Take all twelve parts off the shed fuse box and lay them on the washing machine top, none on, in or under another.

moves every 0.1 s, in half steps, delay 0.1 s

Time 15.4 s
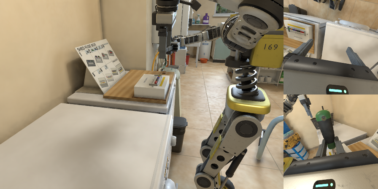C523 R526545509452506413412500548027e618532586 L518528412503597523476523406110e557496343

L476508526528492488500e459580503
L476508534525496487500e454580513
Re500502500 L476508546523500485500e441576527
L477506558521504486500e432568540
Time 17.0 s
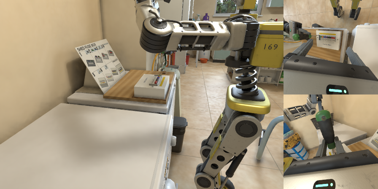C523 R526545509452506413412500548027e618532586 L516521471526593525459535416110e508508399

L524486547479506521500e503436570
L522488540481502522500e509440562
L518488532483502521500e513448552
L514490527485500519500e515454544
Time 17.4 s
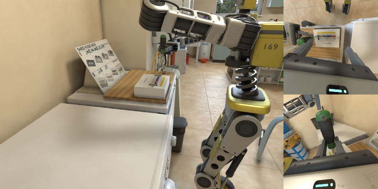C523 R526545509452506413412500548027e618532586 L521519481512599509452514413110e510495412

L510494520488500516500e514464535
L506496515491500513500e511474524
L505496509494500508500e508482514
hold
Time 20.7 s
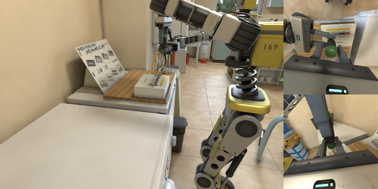C523 R526545509452506413412500548027e618532586 L527536512500600500452500413045e518489441

L501520498
L499516498
L499510498
hold
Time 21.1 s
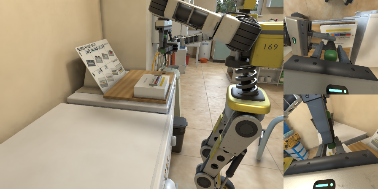C523 R526545509452506413412500548027e618532586 L527540511500600500452500413045e517491440

hold
hold
L500500500500500500460
L500500500500500500460
L501500502500500500460
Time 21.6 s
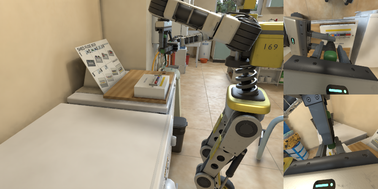C523 R526545509452506413412500548027e618532586 L527540511500600500452500413029e517491440

L500500500500500500490
L500500500500500500490
L500500500500500500490
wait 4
R500500500500500500514
R500500500500500500512
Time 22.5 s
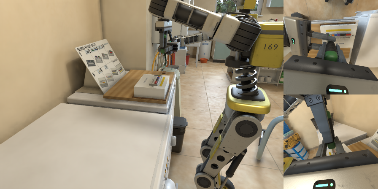C523 R526545509452506413412500548027e618532586 L527540512500600500451500413029e517491440

hold
hold
R500500500500500500521
R501500502
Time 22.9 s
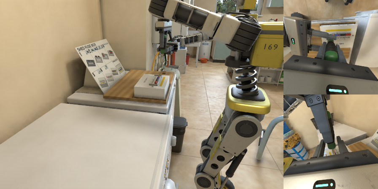C523 R526545509452506413412500548056e618532586 L527541512500600500452500413029e517491440

hold
hold
R503500503
R507500510
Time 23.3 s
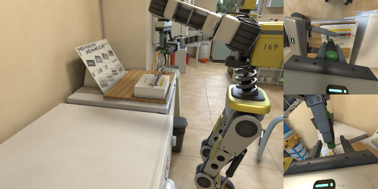C523 R526545509452506413412500548060e618532586 L527541512500600500451500413029e517491440

R512498521
R517498531
R519504538
R521512546
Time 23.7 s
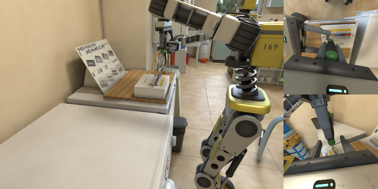C523 R529545514452506413412500548060e622531586 L527541512500600500451500413029e517491440

R520522555502498499500
R516532558
R514546556503496497500
R510558557505496496500
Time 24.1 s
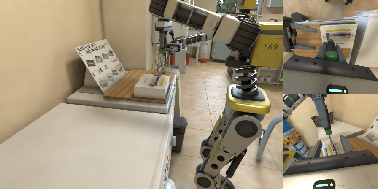C523 R533552527453508412412500547060e628530586 L527541512500600500451500413029e517491440

R506562557505496496500
R504560551505496496500
R504552545e487506499
R504542534504498499500
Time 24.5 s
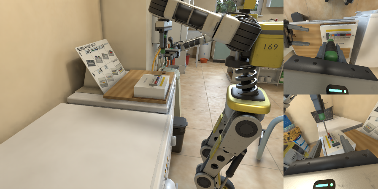C523 R534564538456512411411500545060e626532586 L527541512500600500452500413029e517491440

R501530527504498499500
R501522516
R500512508
R501506504
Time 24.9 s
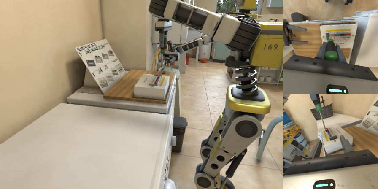C523 R535569542457514411410500544060e625533585 L527541512500600500452500413029e517491440

hold
R500500500
hold
L501500502500498500500
L499500504500496500500
L497502511500494500500
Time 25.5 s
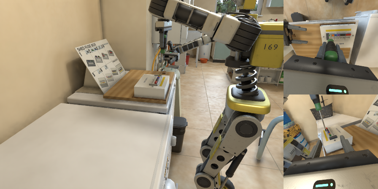C523 R535569543457514411410500544060e625534585 L527541512500600500452500412029e518491441

L495504518500490500500
L493504527500486500500
L491504534500482500500
L490508536500480500500
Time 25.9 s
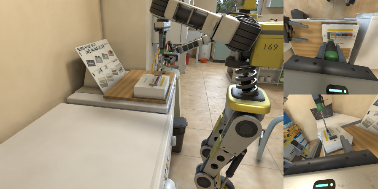C523 R535569543457514411410500544060e625534585 L526541516500600500460500408029e520492446

L489512534501480502500
L492514529502484501500
L494516524502486499500
L495518518500490500500
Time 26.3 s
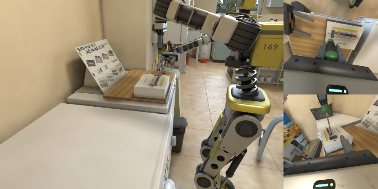C523 R535569543457514411410500544060e625534585 L524544523500600500472500404029e523494452

L497518511
L499518504500498500500
L498514501
L498510501
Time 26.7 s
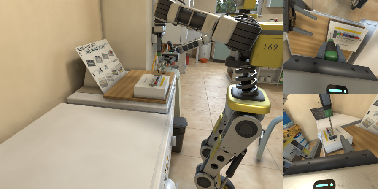C523 R535569543457514411410500544060e625534585 L524548525500600500476500403029e523496453

L500506500
L502504499
hold
hold
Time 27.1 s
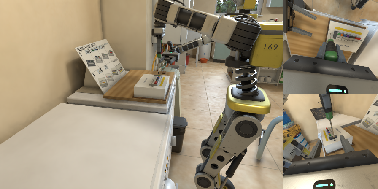C523 R535569543457514411410500544060e625534585 L524549525500600500476500403029e523497453

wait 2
L500500500
L500502500
L500504500
L500506500
L500506500
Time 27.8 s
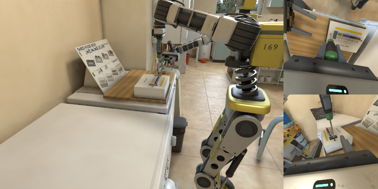C523 R535569543457514411410500544060e625534585 L524550525500600500476500403029e523497453

L500506500
L500506500
hold
hold
hold
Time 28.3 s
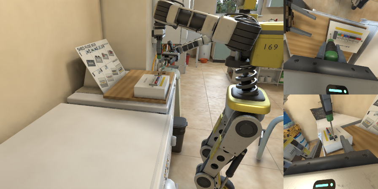C523 R535569543457514411410500544060e625534585 L523551525500600500476500403029e523498453

L500504500500482500500
L501506502500462500500
L501506502500438500500
L501506502500418500500e504488499
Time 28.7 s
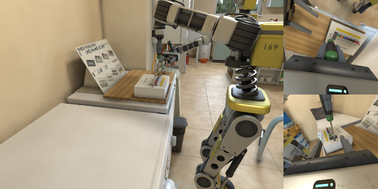C523 R535569543457514411410500544060e625534585 L524551525500600500502500400029e523497453

L501506502500408500500
L501504502500406500500
L499504502500404500500
L499504502500404500500
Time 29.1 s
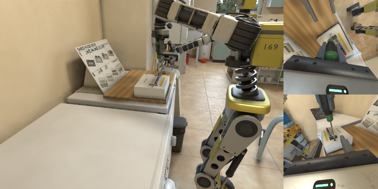C523 R535569543457514411410500544060e625534585 L524551526500600500564500423029e524495454

L499504502500406500500
L500506500501406502500
L500506500501406502500
L498506501500406500500
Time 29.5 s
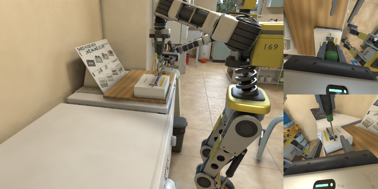C523 R535569543457514411410500544060e625534585 L524551526500600500596500473029e525493454

L496506501500404500500
L498506501500404500500e509484502
L498506501500406500500
L498506501499406502500
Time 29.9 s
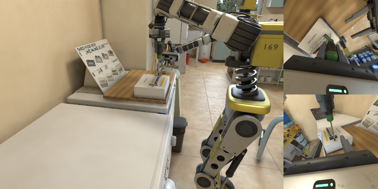C523 R535569543457514411410500544060e625534585 L523551526501600500587499549029e526490454

L498506501498406501500
L498506501500406500500
L498506499500406500500
L500506500501404502500
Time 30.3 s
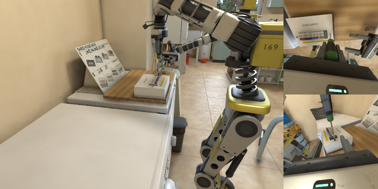C523 R535569543457514411410500544060e625534585 L523551526501600500537499593029e528487454

L500506500499404502500
L500506500498406501500
L498506499500406500500
L499506498500406500500
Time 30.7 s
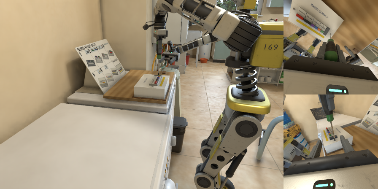C523 R535569543457514411410500544060e625534585 L523551525500600500469500595029e530485454

L500506500500406500500e516480506
L500506500498408501500
L500506500498426501500
L500506500500448500500
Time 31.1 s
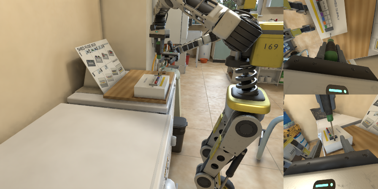C523 R535569543457514411410500544060e625533585 L523551525500600500419500558029e533481456

L500506500500474500500
hold
L500506500500498500500
hold
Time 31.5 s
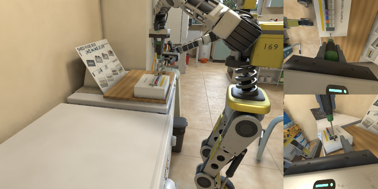C523 R535569543457514411410500544060e625533585 L523551525500600500412500548029e533480456

hold
L500502500
L500500500
L500496500
L500492500500504500500
L500492500500520500500
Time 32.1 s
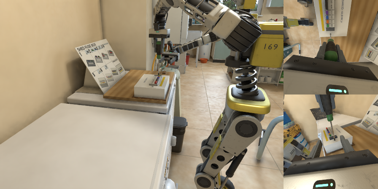C523 R535569543457514411410500544060e625533585 L523550525500600500413500549029e533480455

L501494502501542502500
L501498502500570500500
L500500500500594500500
L498500501500606500500
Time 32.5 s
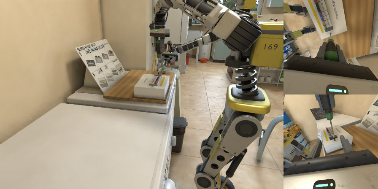C523 R535569543457514411410500544060e625533585 L523550525500600500445500584029e531482455

L500500500500608500500
L501500502500608500500
L501500502501608502500
L501500502501606502500
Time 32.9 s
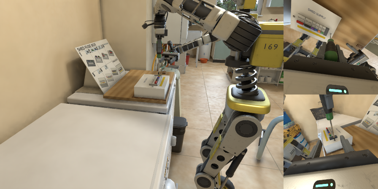C523 R535569543457514411410500544060e625533585 L523550526500600500521500598029e528486454

L502500499500606500500
L500500500500608500500
L500500500500608500500
L502500499500608500500
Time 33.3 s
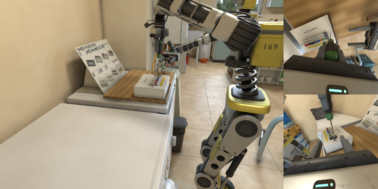C523 R535569543457514411410500544060e625533585 L523550526500600500584500554029e526490454

L502500501500608500500
L502500501500608500500e498508501
L502500501500608500500
L502500499500608500500
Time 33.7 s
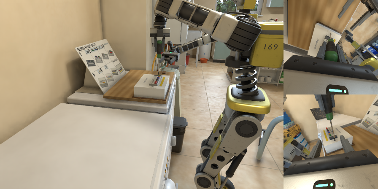C523 R535569543457514411410500544060e625534585 L523550526500600500597500478029e525492454

L499500498500608500500
L499500498500606500500
L499498498500606500500
L499498498500608500500
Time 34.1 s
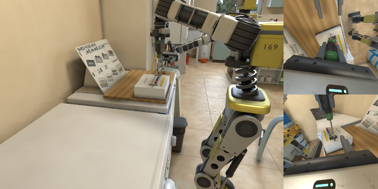C523 R535569543457514411410500544060e625534585 L523550526500600500553500415029e524495453

L499500498500608500500
L502502499500608500500
L502500499500604500500
L500500500500584500500
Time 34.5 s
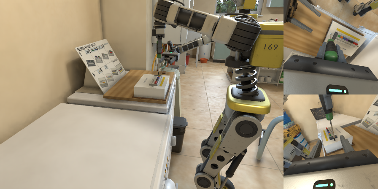C523 R535569543457514411410500544060e625534585 L524550525500600500478500403029e523497453

L498500499500558500500
L499500498500530500500
hold
L500498500500502500500
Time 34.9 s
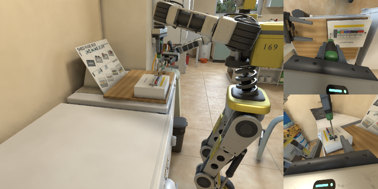C523 R535569543457514411410500544060e625534585 L523550525500600500452500412029e522498453

hold
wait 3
L502500501
hold
hold
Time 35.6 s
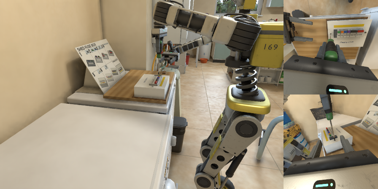C523 R535569543457514411410500544060e625534585 L524550525500600500452500412029e523498453

hold
L499502498
L498506499
L498508499
L500508500500496500500
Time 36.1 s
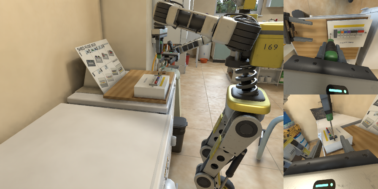C523 R535569543457514411410500544060e625534585 L523551525500600500452500412029e522499453

L502504499500480500500
L502502499500458500500
L501502502500430500500e504488501
L501502502500406500500
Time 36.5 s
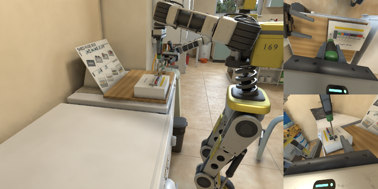C523 R535569543457514411410500544060e625534585 L523551525500600500480500402029e522498453

L501502502500394500500
L501502502500392500500
L499502502500392500500
L499502502500394500500
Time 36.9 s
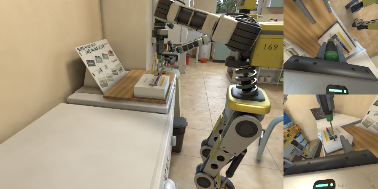C523 R535569543457514411410500544060e625534585 L524551525500600500547500411029e523496453

L498502501500394500500
L498502501500392500500
L498502501500392500500e506482500
L498502501500392500500
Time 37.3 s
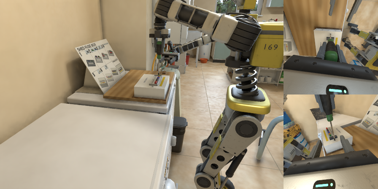C523 R535569543457514411410500544060e625534585 L523551526501600500598500480029e525493453

R500500500 L498502501500392500500
L498502501498392501500
L498502501498392501500
L498502501499392502500
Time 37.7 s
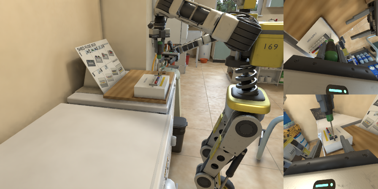C523 R535569543457514411410500544060e625533585 L523551526501600500583499556029e526490454

L498502499501392502500
L498502499500392500500
L498502499500392500500
L500502500498392501500e516480506
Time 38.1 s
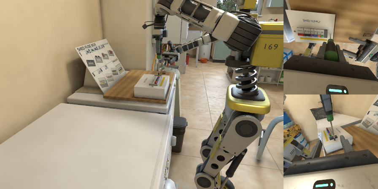C523 R535569543457514411410500544060e625533585 L523551525501600501518499598029e527487454

L500502500498392501500
L499502498498392501500
L499502498500394500500
L499502498500398500500
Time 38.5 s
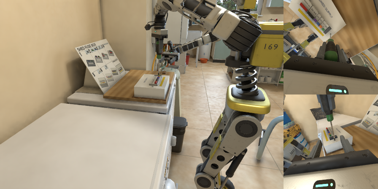C523 R535569543457514411410500544060e625533585 L523551525500600501443500582029e530483454

L500502500498416501500
L500502500498442501500
L500502500500470500500
L499502498500490500500
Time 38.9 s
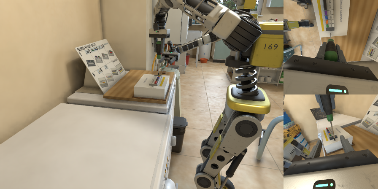C523 R535569543457514411410500544060e625533585 L523551525500600500413500549029e532481455

hold
L500502500
hold
L500498500
L500496500
L500492500
